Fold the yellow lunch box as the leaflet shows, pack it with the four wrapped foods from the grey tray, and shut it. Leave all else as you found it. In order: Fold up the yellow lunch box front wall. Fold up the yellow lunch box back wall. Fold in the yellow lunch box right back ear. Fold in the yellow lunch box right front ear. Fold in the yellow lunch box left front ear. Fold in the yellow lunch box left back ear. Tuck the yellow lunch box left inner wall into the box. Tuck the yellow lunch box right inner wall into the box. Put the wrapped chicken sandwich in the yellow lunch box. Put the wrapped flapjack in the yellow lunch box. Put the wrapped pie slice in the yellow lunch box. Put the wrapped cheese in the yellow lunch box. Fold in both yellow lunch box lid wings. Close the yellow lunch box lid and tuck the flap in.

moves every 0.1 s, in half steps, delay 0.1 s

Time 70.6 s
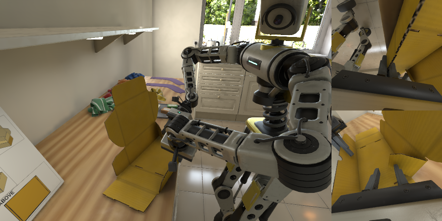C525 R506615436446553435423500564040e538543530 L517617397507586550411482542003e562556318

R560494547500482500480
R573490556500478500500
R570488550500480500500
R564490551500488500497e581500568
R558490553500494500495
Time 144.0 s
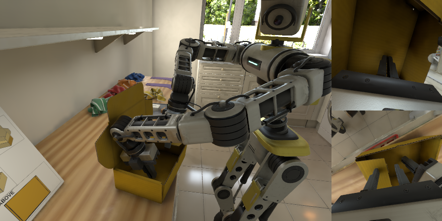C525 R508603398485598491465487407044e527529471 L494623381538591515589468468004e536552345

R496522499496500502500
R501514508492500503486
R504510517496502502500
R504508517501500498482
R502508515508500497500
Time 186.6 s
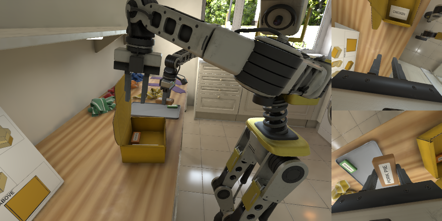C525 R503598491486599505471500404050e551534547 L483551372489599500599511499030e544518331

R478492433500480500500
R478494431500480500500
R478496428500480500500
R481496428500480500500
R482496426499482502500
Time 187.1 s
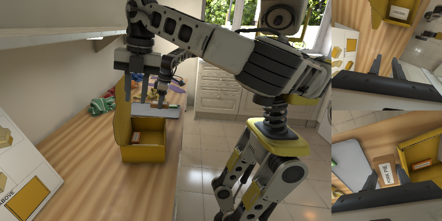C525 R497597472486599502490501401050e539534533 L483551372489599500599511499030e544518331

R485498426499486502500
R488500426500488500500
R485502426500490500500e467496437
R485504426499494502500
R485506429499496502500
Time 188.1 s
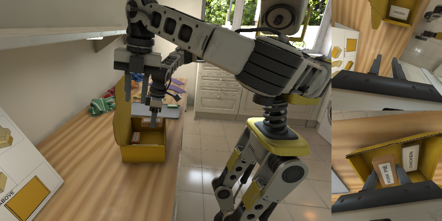C525 R490607435486599500501500400050e526539501 L483551372489599500599511499030e544518331

R499562486
R502556491
R503550497
R500542500500500500500
R499532502
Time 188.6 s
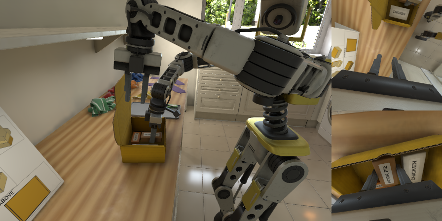C525 R490620433486599500501500400050e526547497 L483551372489599500599511499030e544518331

R499524502
hold
R500504500500500500515
R500500500500500500509
hold
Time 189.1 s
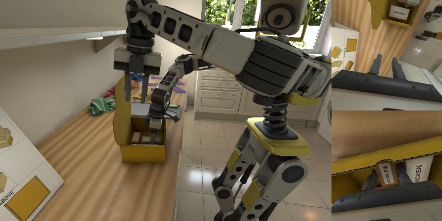C525 R490623434486599500501500400061e527549496 L483551372489599500599511499030e544518331

hold
hold
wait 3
R500484500
R500468500
R498448499
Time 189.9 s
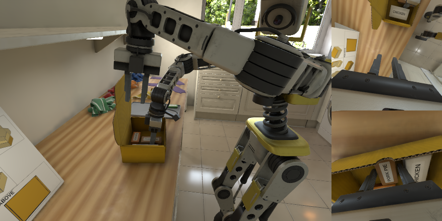C525 R490619434486599500501500400059e526547497 L483551372489599500599511499030e544518331

R498436499
R500428506
R504426517
R508434536
R514450552
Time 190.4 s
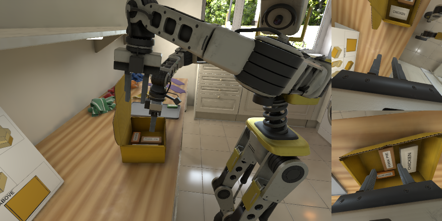C525 R491601437485599500501500400059e526537503 L483551372489599500599511499030e544518331

R517470565
R521486571
R524494573
R524498573
R519502575501502498500
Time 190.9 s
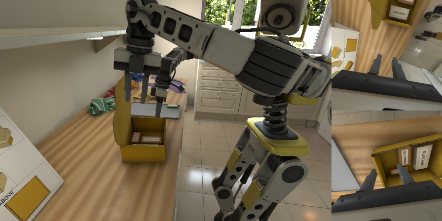C525 R496597456485599500501500400059e532534522 L483551372489599500599511499030e544518331

R517504575
R517506575
R517508575
R519508575500502500500
R522508575
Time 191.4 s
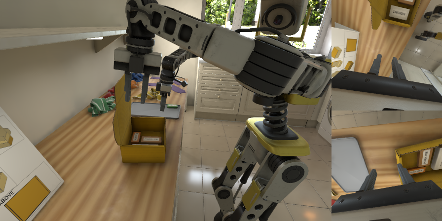C525 R501598477486599500500500400059e544535539 L483551372489599500599511499030e544518331

R522506575
R521506577
R521508577
R522510575500502500500
R524510576
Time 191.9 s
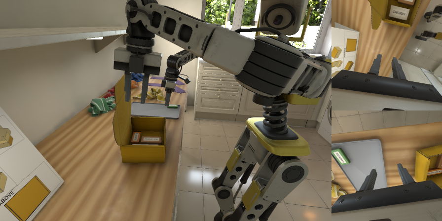C525 R508601500485599500499500400059e560535553 L483551372489599500599511499030e544518331

R521508579501502498500
R522508578
R522506575
R522508575
R522512575
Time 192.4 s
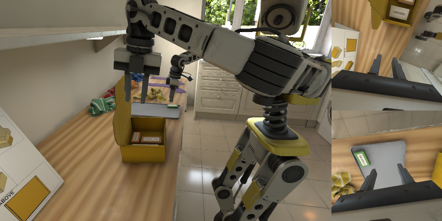C525 R514603521486599501498500400059e578536561 L483551372489599500599511499030e544518331

R519518570
R516520564500502500500
R511520555
R510518543
R506514532
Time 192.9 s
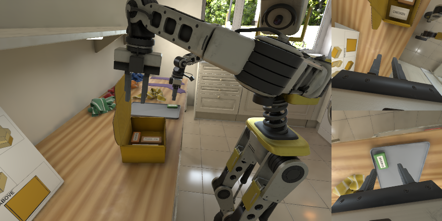C525 R517608535486599500498500400059e589536563 L483551372489599500599511499030e544518331

R506510524
R502506513
R502502504
hold
hold
R498502499498516499504
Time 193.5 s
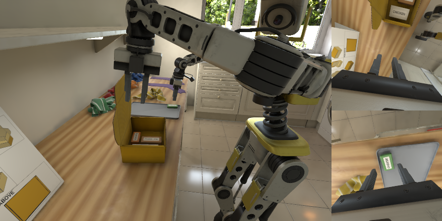C525 R518609538486599501497500400059e590535563 L483551372489599500599511499030e544518331

R497506497498532499500
R496508499498536499500
R496508499497536497500
R497508500497538497500
R498510499497538497500
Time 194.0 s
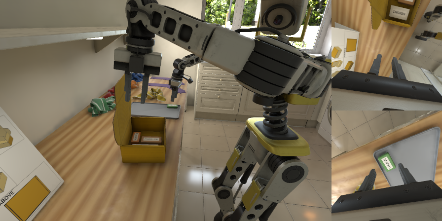C525 R517611538489599503462498408063e587536563 L483551372489599500599511499030e544518331

R498510499497538497505
R498508499497538497503
R500506500497536497500
R500506500497536497500
R499508502497538497500
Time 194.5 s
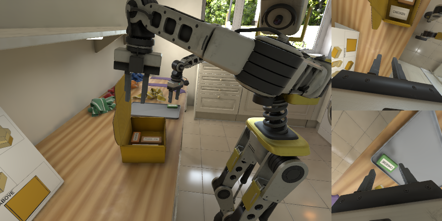C525 R517613538492600503432497427066e585537562 L483551372489599500599511499030e544518331

R499508502497538497503
R497506500498536499500e490496499
R498506499498536499500
R498506499497538497500
R500508500497538497503
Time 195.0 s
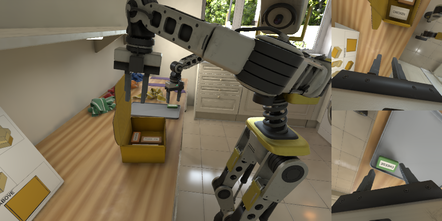C525 R517615537495600503412498452069e582537562 L483551372489599500599511499030e544518331

R499506502497536497500
R500506500497536497500
R498508499497538497500
R497508500497538497503
R499506502497536497500
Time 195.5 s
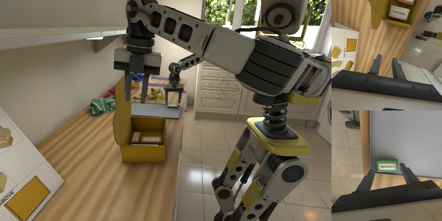C525 R516617538499600501401499489075e580538561 L483551372489599500599511499030e544518331

R500506500498534499500
R501504498498522499500
hold
hold
R500516500
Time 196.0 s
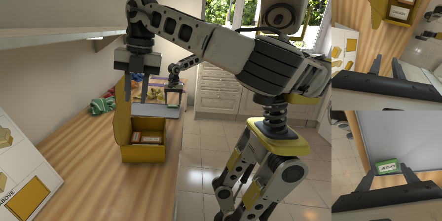C525 R516618537500600500400500502075e580538561 L483551372489599500599511499030e544518331

R500532500
R500530500e489500498
R500518500
R500516500
hold
